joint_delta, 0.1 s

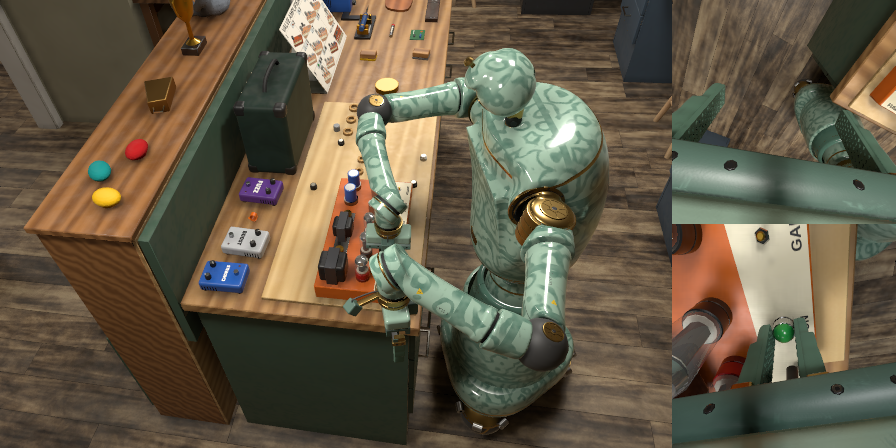R joints 107 -3 -103 93 123 -91 43, 406 86 888, 0 0 -100, -98 20 0, 21. L joints 112 74 -81 108 151 -137 87, 440 400 1043, 0 0 -100, 0 -100 0, 110. Torso joints 256. Base. Camera 530 1048 2079, 0 -68 -73, -99 8 -8

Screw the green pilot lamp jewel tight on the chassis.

R547488454501523564774489 L500500500500500501500500 B500500500
